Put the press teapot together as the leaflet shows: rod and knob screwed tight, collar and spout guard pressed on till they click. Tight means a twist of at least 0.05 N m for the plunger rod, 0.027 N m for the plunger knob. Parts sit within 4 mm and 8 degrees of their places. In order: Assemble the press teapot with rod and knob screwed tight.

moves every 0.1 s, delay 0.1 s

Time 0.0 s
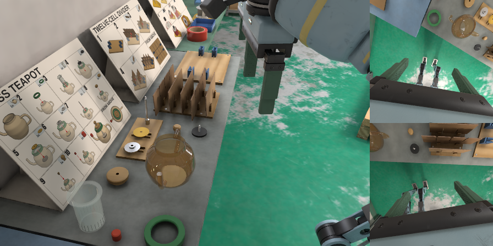C535 R545586467500600500497500600110e609525509 L529563363500600500497500600110e566539302

hold
B501498499
B505494495
B511489491
B516483486
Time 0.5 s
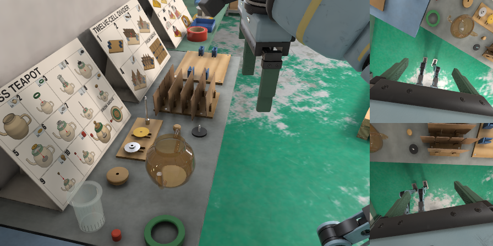C535 R544585469500600500498500600110e609525510 L528563365499600500498500600110e565539304

B521477482
B525473479
B528469476
B530467474
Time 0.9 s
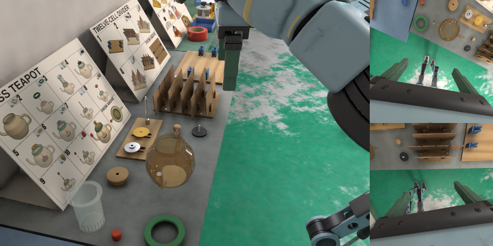C535 R539586486500600500504500600110e607525522 L517563383500600500504500600110e552539318

B531465473
B532464472
B532464472
B531465473
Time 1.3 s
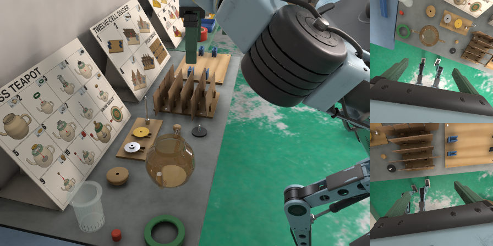C535 R534586511500600500512500599110e604525541 L503563410500600500512500599110e533539342

B529467474
B526470477
B523474480
B519479483
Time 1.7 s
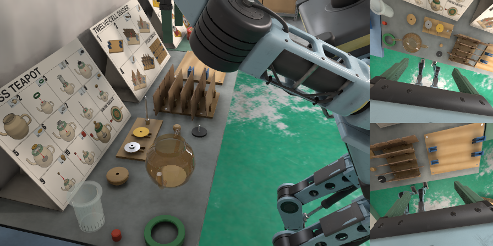C535 R531586534500600500520500598110e604525559 L493564436500600500520500598110e517539366

B515485487
B510490492
B504496496
hold
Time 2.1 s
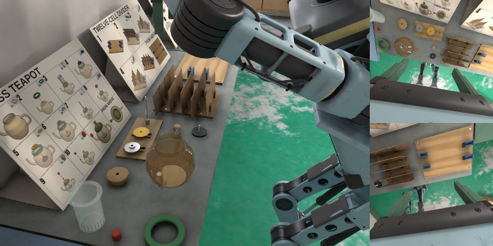C535 R530586544500600500523500597110e604525568 L489564448500600500523500597110e509539379

hold
hold
hold
hold
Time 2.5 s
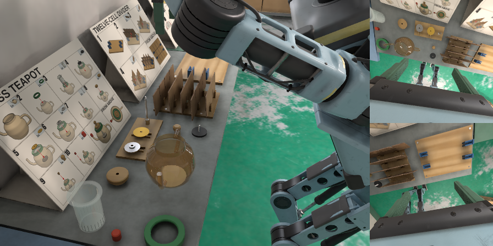C535 R531586544500600500523500597110e604525568 L489563447500600500523500597110e509539379

hold
hold
L500503490500493500500e502497487
L500507478500486500500e504493473
L499511464500485500500e507491459
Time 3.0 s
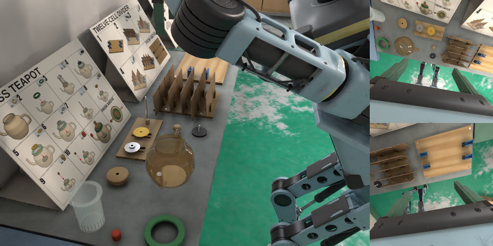C535 R531586544500600500523500597110e604525568 L489564446500600500519500598110e509538377

L500515455500486500500e508497452
L500518452500487500500e507507451
L499520452500489499500e507514453
L499520453500490499500e509515454
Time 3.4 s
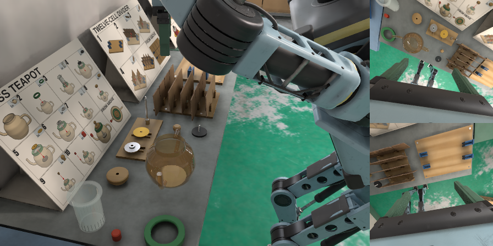C535 R531586544500600500523500597110e604525568 L489571428499600500497500600110e512538358

L500521452500491500500e512517456
L500522452500492500500e515518457
L500524453500491500500e516519460
L500525455499491500500e518519463
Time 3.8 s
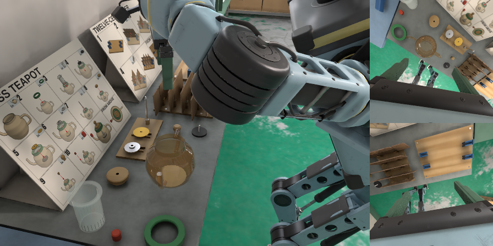C535 R531586544500600500523500597110e604525568 L489580407500600500483500599110e518545337

L499528456499492499500e520520465
L499529457500492499500
L499529458500492500500
L499533460500492500500
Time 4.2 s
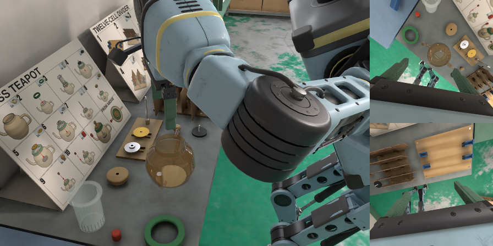C535 R531586544500600500523500597110e604525568 L489592387500600500470500596110e527554322

L499535462500492500500
L500537464499491500500
L501539466499491500500
L501541470500491500500
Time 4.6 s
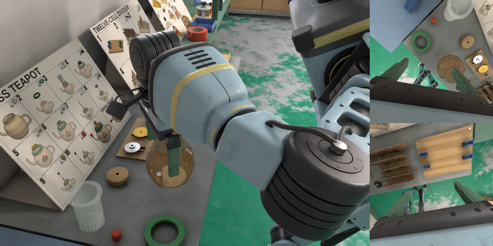C535 R531586544500600500523500597110e604525568 L489608370500600500458500591110e537564311

L500544475500491500500
L500545482500492501500
L500544487500492500500
L500536492500494500500
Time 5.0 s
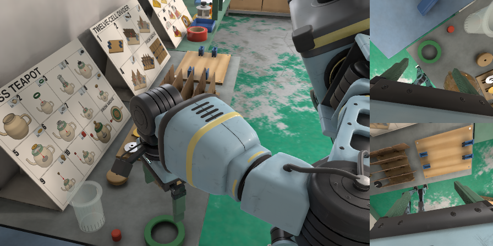C535 R531586544500600500523500597110e604525568 L489627359500600500447500585110e544571305

L500526497500495500500
L500513499
hold
hold
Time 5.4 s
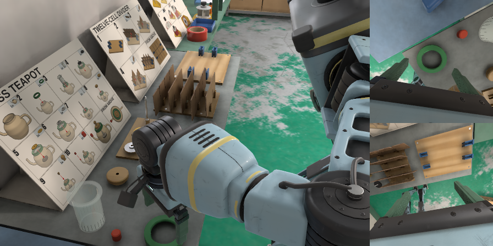C535 R531586544500600500523500597110e604525568 L489639357501600500440500580110e545573305

hold
L499513500
L499525500
L499527500
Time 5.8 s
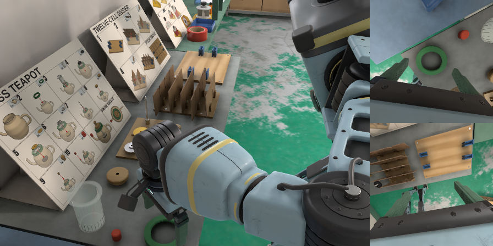C535 R531586544500600500523500597110e604525568 L489642357500600500440500580110e545574305

L500521500500500501500e496501502
L500512500
hold
hold
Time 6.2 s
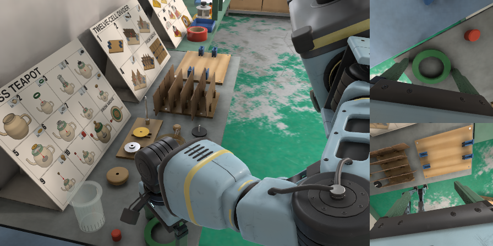C535 R531586544500600500523500597110e604525568 L489650357500600500440500580110e543575306

hold
L500500500500500500470
hold
hold
hold
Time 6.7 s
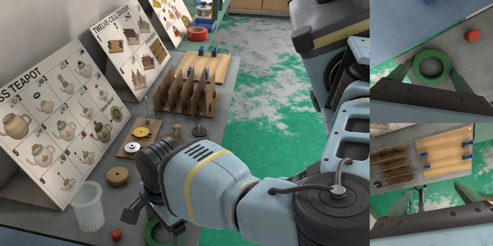C535 R531586544500600500523500597110e604525568 L489650357500600500440500580089e543575306

hold
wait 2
L500495500
L500489500
L501481500
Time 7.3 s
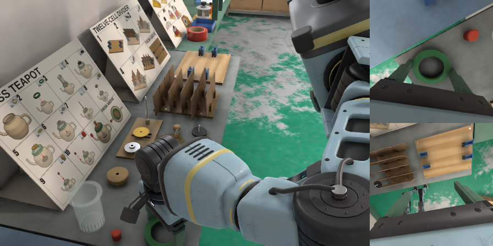C535 R531586544500600500523500597110e604525568 L489648357500600500440500580089e543575306

L501474501500501500500
L500463504500502500500
L500456507500502499500
L500453511499502499500
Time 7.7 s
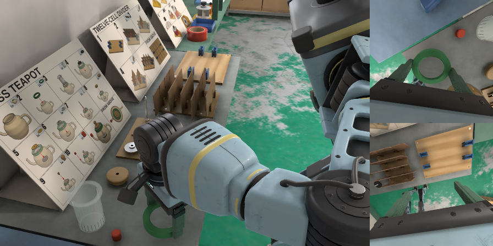C535 R531586544500600500523500597110e604525568 L489635358499600500442499581089e545573305

L500455516499502500500
L501458523500502500500
L501463529500503500500e482483513
L501470536500503500500
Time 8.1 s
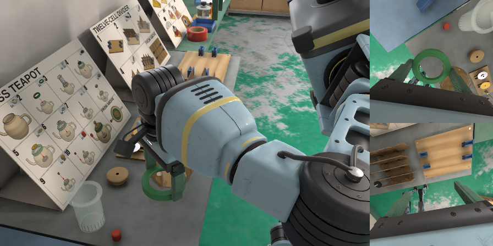C535 R531586544500600500523500597110e604525568 L489615366500600500445500583089e541568307

L501479542500503500500
L502490546500504499500
L502497548500504499500e472489528
L502506546501504500500e474492529
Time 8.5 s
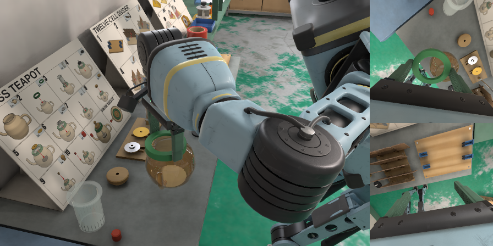C535 R531586544500600500523500597110e604524568 L490608385500600499449501586089e529562317

L502511541501504500500e478496526
L502514531501504500500e483500521
L502515519500503500500
L501509509
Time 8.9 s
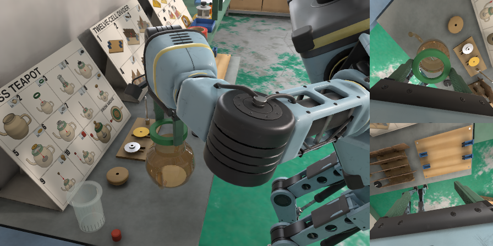C535 R531586544500600500523500597110e604525568 L491613401500600499454501589089e519560328

hold
hold
L500500499500501500500
hold
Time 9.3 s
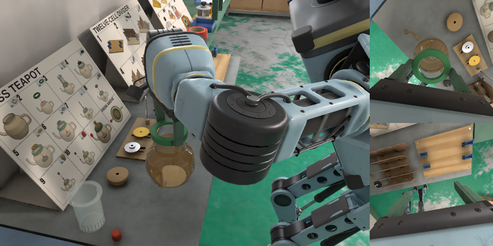C535 R531586544500600500523500597110e604525568 L491614402500600500455500589089e518561330

L500500500500500500500
L500500500
L500502500
L500505499
L500506499
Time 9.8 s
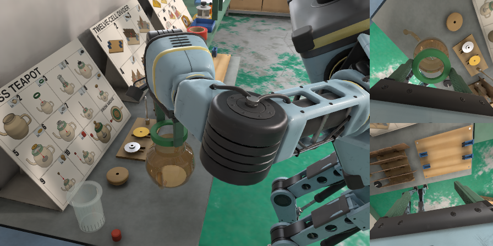C535 R531586544500600500523500597110e604525568 L491615402500600500455500590089e518561330

L500505499
L500505500
L500506500
L500506500
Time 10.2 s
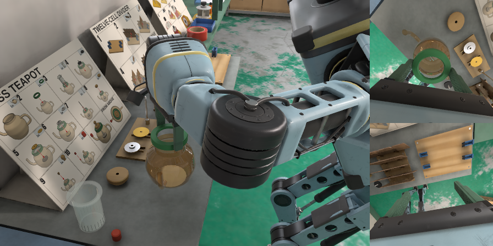C535 R531586544500600500523500597110e604525568 L491617402500600499455501590089e518562330

L500506500
L500505499
L500505499
L500505500
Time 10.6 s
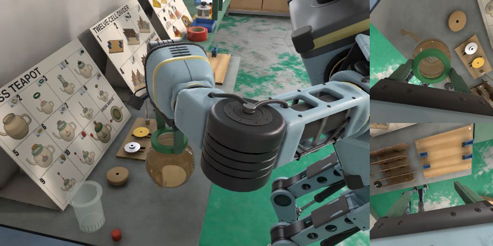C535 R531586544500600500523500597110e604525568 L491620401500600500455500590089e518563329

L500506500
L500506500
L500506500
L500505500
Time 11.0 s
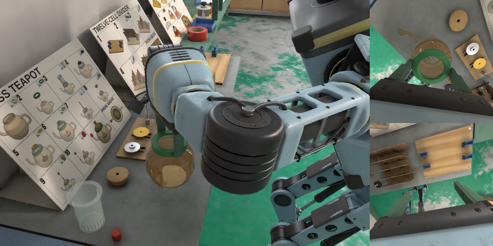C535 R531586544500600500523500597110e604525568 L491622402500600500455500590089e518564329

L500505500
L500506499
L500500500500500500500
hold
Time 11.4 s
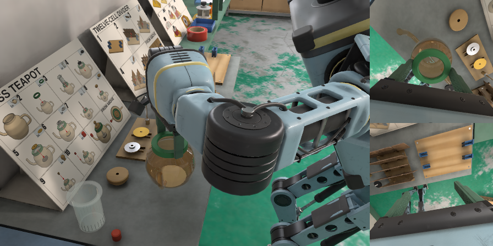C535 R531586544500600500523500597110e604525568 L491623402500600500455500590089e518565329

hold
hold
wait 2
L500500499500500500515
hold
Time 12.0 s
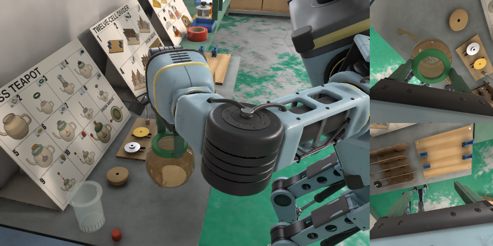C535 R531586544500600500523500597110e604525568 L491623402500600500456500590089e518565329

hold
hold
hold
L500493500
L499484500
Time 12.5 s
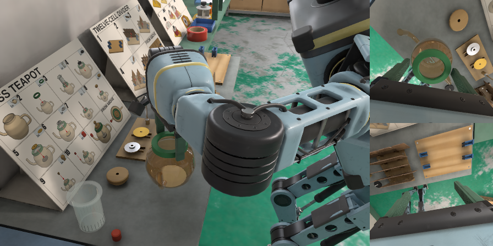C535 R531586544500600500523500597110e604525568 L491623401500600500456500590104e518565329

L491478493500501500500
L481478484500504500500
L471483476500505499500
L463489469500504500500
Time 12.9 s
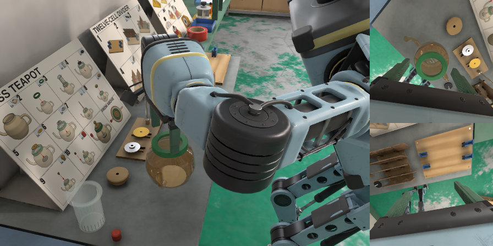C535 R531586544500600500523500597110e604525568 L487615398499600500458500591104e519563328

L460495467499503500500
L460499467499503500500e501499499
L460501468500503500500
L459502468500503501500
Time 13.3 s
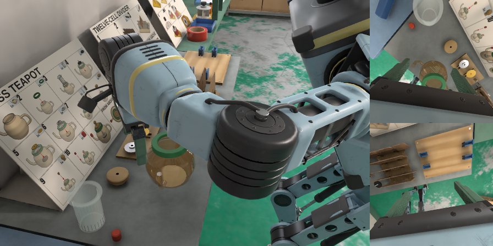C535 R531586544500600500523500597110e604525568 L470612384500600500463500593104e520563326

L460505468499503501500
L462506470499504501500
L469508475500504500500
L478509482500504500500
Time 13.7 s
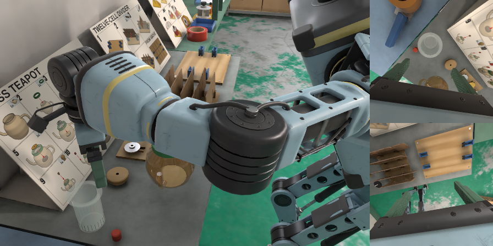C535 R531586544500600500523500597110e604525568 L453613370500600500468500595104e518564329

L487508490
L495504497499501501500
hold
hold
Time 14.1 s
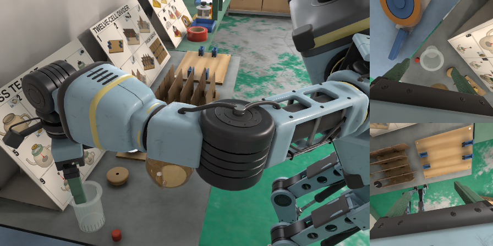C535 R531586544500600500523500597110e604525568 L446616365501600500472500596104e516565332

L501512501500500500490
L501524502
L501527501
L500521501
